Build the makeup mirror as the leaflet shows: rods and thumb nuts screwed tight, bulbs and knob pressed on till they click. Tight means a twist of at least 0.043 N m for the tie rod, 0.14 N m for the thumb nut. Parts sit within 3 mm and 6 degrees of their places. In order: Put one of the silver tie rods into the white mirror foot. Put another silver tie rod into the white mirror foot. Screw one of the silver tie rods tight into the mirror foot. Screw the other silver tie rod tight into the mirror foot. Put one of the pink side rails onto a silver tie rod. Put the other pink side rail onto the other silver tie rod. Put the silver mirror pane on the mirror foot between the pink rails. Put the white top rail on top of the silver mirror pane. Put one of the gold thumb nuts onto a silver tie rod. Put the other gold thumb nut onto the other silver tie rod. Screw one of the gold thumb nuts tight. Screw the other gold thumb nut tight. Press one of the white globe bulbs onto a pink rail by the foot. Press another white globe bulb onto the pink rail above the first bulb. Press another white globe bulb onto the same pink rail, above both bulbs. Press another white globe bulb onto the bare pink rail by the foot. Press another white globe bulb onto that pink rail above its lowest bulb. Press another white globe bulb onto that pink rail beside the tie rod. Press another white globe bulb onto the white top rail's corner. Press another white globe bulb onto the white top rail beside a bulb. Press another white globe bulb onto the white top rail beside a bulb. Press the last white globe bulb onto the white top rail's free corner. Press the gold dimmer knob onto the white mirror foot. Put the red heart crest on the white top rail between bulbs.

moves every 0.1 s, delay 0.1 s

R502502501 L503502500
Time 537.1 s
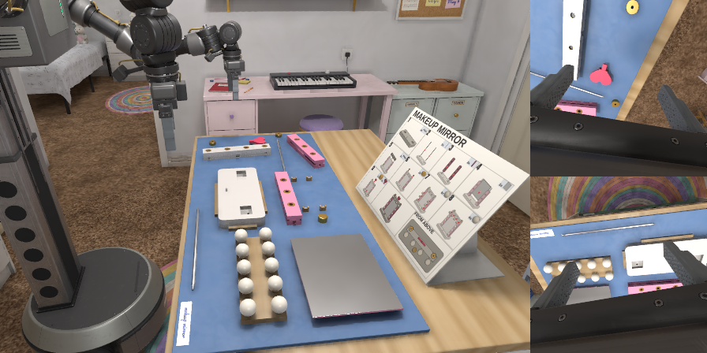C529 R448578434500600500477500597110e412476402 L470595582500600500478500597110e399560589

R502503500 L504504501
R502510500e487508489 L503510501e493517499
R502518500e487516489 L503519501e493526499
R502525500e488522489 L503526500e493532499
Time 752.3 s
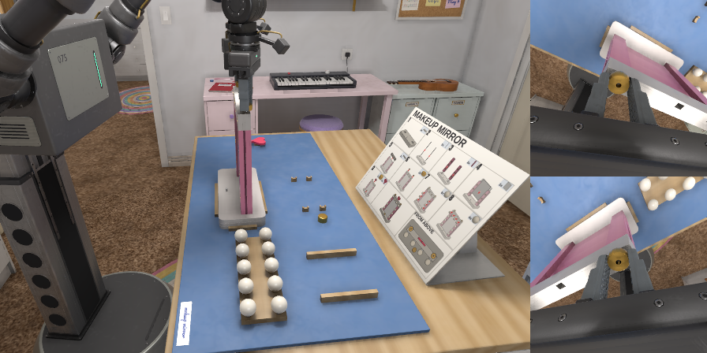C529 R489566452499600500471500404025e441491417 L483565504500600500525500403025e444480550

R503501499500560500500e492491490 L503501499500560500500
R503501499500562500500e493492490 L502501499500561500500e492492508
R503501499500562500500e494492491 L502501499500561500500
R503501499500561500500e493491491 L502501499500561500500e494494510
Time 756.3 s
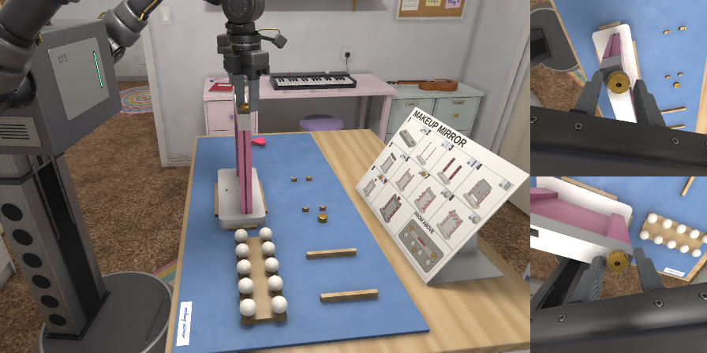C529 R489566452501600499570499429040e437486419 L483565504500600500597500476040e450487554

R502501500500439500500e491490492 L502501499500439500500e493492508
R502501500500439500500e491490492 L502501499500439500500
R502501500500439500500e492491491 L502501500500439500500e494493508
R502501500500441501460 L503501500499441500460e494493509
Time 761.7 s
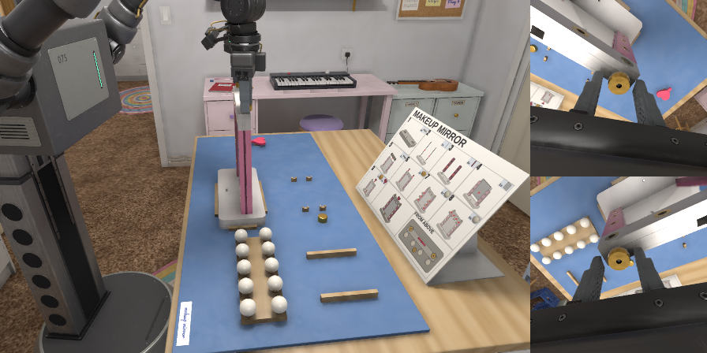C529 R489566452501600500504500600040e441492415 L483565504500600500451500587040e442479549

R502502501500446501500 L502501499500446500500
R502501500500441501500e485480499 L502501499500441500500
R502501500500440500500 L502501500500440500500
R502501500500439500500 L502501500500439500500
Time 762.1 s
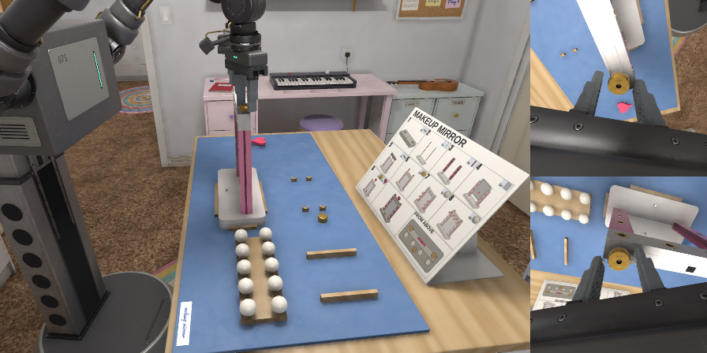C529 R489566452500600501438499578040e439488417 L483565504500600500406500535040e446482551

R502502500500440500500e487486497 L501501500500439500500
R502501500500440500500e490489495 L502501499500440500500
R502501500500440500500e492492493 L502502500500440500500
R503501500500440500500e492491494 L502501499500440501500e496496509
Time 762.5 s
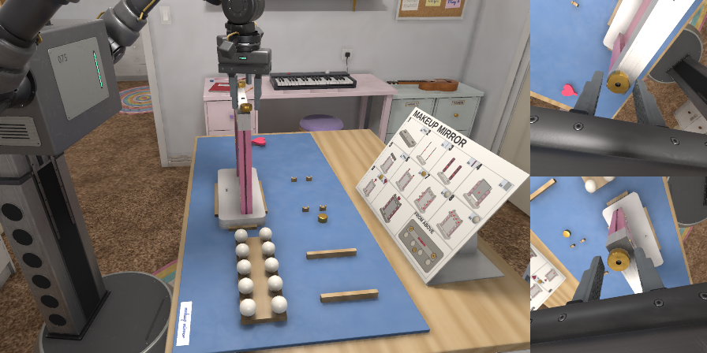C529 R489566452500600500400500503040e437486419 L483565504500600500413500450040e449486554

R503502500500439500500e492491494 L502502500500438501500e495494508
R502501500500439500500e492491494 L501501499500439500500e494493508
R502501500500439500500e493492493 L501501499500439500500e495494508
R502501500500440500500e492491493 L502501499500440500500e494493507
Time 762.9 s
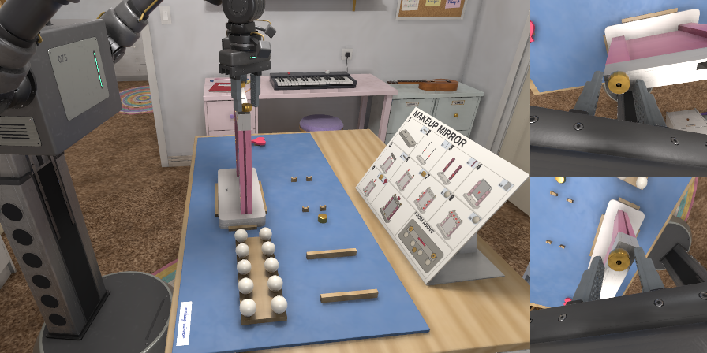C529 R489566452500600500433500425040e437486419 L483565504500600500482500402040e450487554

R502501500500440500500e491490494 L503501499500440500500e494493507
R503501500500439500500e491490494 L502502499500439501500e494493507
R503501500500439500500e492491493 L502501499500439501500e494493507
R502501500500439500500e492491492 L502501499500439500500e494493507
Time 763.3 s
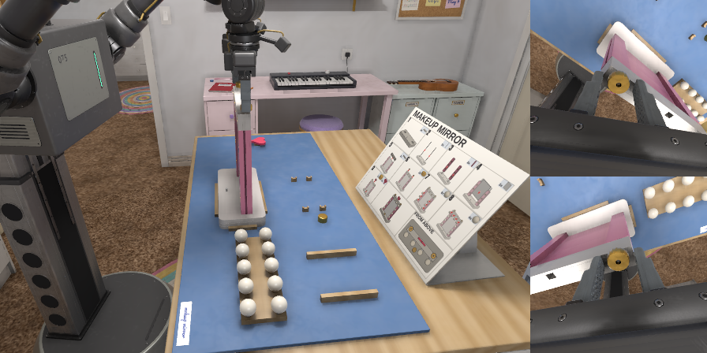C529 R489566452500600500513500401040e437486419 L483565504500600500563500422040e450487554

R502502500500439500500e492491492 L502501499500439500500e494493508
R502501500500439500500e491490493 L502501499500439500500
R502501499500439501500e491490493 L502501500500439501500e494494508
R502501500500440501500e492491492 L502502500500439501500e494494508
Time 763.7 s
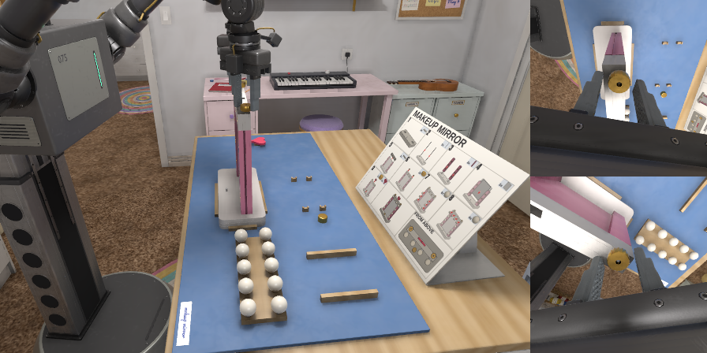C529 R489566452501600500584499446040e436485419 L483565504500600500600500498040e450487554

R503501500500440500500e493492491 L502501499500439500500e493491507
R503501500500439500500 L502501499500440500500
R503501500500441500460 L502501499500441500460e497497509
R502501501500450500500 L502502500500449500500e494493508
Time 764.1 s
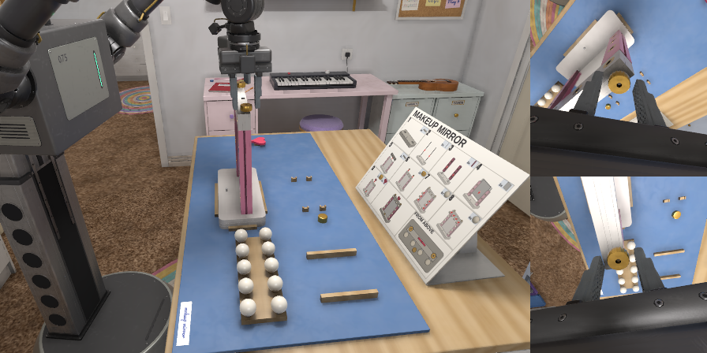C529 R489565452501600500596499529040e436485419 L483565504500600500566500575040e450488554

R502501501500462500500 L502501499500462500500
R501502500500478501500 L501501499500479501500
L501501499499492501500
hold
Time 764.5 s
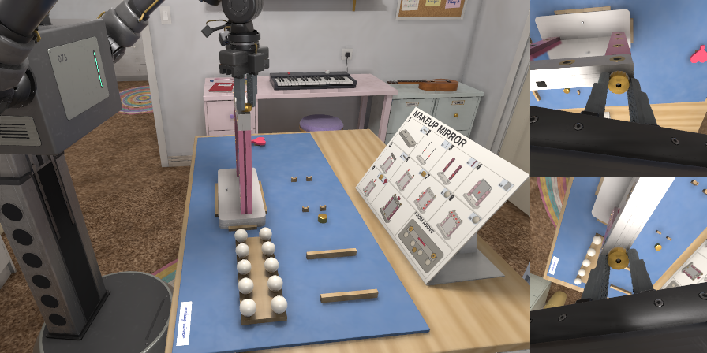C529 R489565452501600500565499576025e434482421 L483565504501600500516500599025e451488554

hold
hold
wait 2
R502502500500514500500 L502501498500514500500e490489505
R502502500500529500500 L502501498500529500500
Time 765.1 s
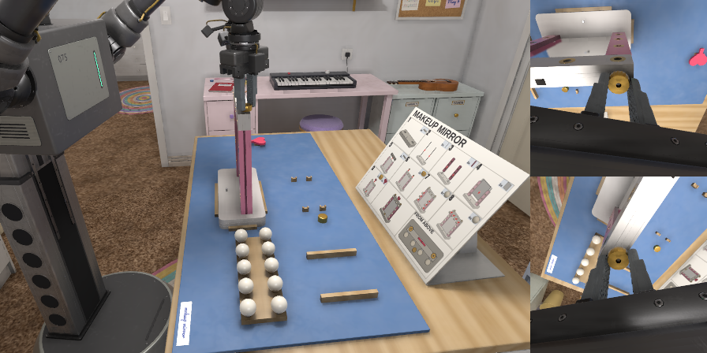C529 R489565452501600500564499577025e434482421 L483565504500600500515500599025e451488555

R502502500500544501500 L502501498500544500500
R503502500500555501500 L502501498500554500500
R502502500500560500500 L501501498500560500500e485483503
R502502500500561500500 L501501499500561500500
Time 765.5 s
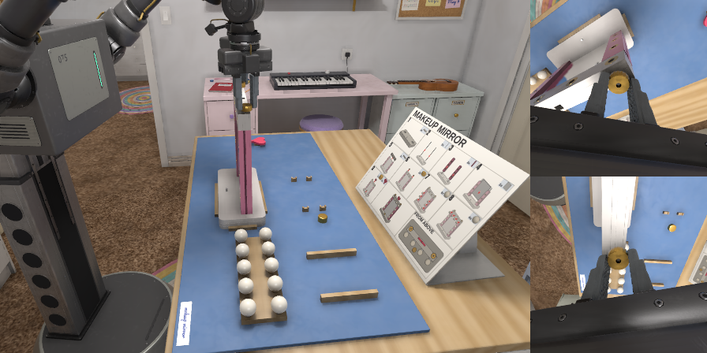C529 R489565452500600500595500530025e436485419 L483565504500600500565500576025e449486554

R502502500500561500500 L501501499500561500500
R503502500500562500500 L502501499500562500500e483482501
R503502500500562500500e500501488 L502501499500562500500
R503502500500562500500e497497489 L502501499500562500500e488488504
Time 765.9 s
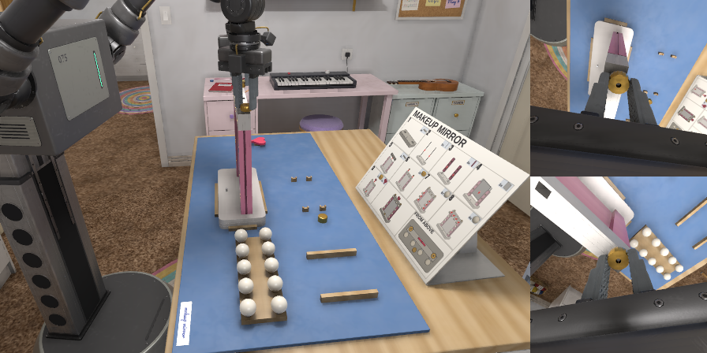C529 R489565452500600499585499447025e440489417 L483566504500600500600500499025e445482552

R503502500500561500500e495494491 L502501499500560500500e493493508
R503502500500561500500e493492492 L502501500500560500500
R503502500500561500500e493492491 L502501500500561500500e493494509
R503502499500560500500e494493490 L502501499500561500500
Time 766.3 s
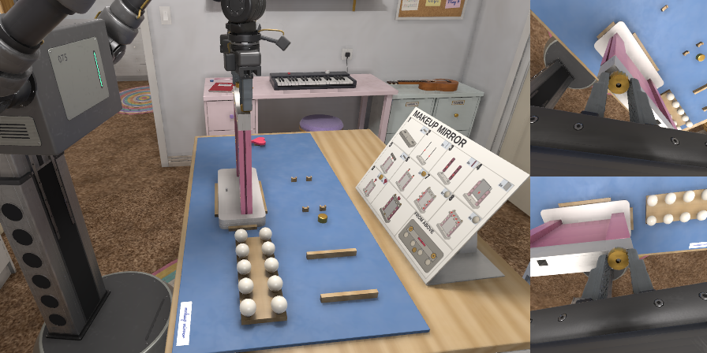C529 R489565452500600499513499401025e441491416 L483566504500600500563500423025e444480550

R503502500500561500500e493492491 L502501499500561500500e493493508
R503502500500561500500e493492490 L502501499500561500500
R503502499500562500500e494493490 L502501499500561500500e494494508
R503502499500561500500e494493490 L502501499500560500500e494494509
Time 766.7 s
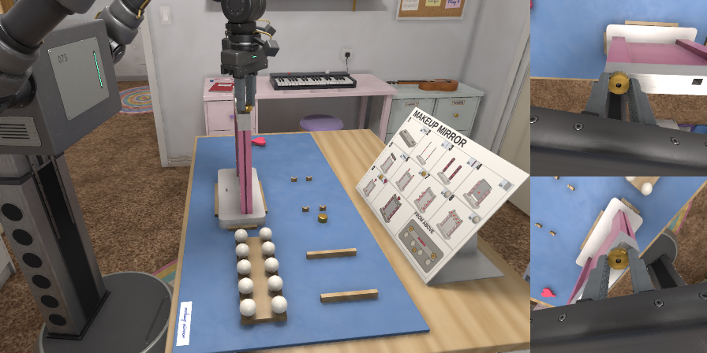C529 R489565452499600500433499425025e441491416 L483566504500600500482500402025e444480550

R503502500500561500500e493491491 L502501499500561500500e494494509
R503502500500561500500e493492490 L502501499500561500500e493494508
R503503499500561500500e494493490 L502501499500560500500
R503503499500561500500e493492491 L502501499500561500500e493493509
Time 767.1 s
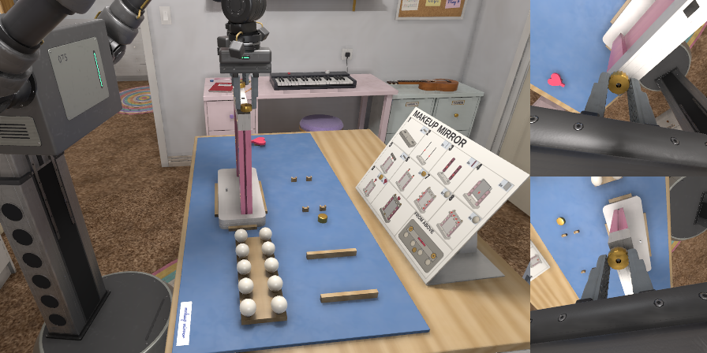C529 R489566452500600500400500502025e441491416 L483566504500600500413500450025e444480550

R503502499500560500500e493492491 L502501499500560500500
R503502500500561500500e494493491 L502501499500561500500e493493509
R503502500500561500500e494492491 L502501499500561500500
R502502500500559500500 L502501499500559500500e494494509
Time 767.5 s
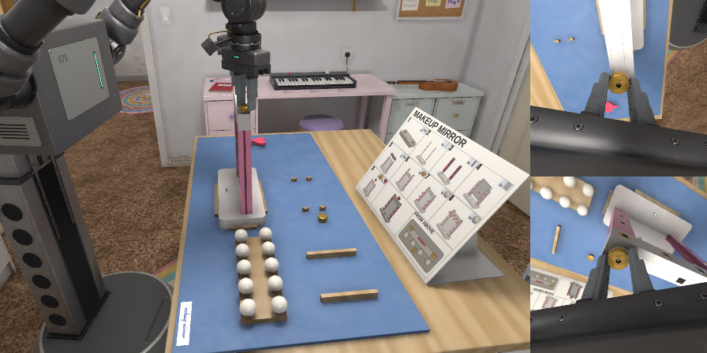C529 R489566452500600501438500578025e441491416 L483566504500600500406500534025e444480550

R502502500500550500500 L502501499500550500500
R503502499500538500515e496495490 L502501499500538500515
R503502500500521501500 L502501499500521500500
R502502500500509501500 L501501499500508500500
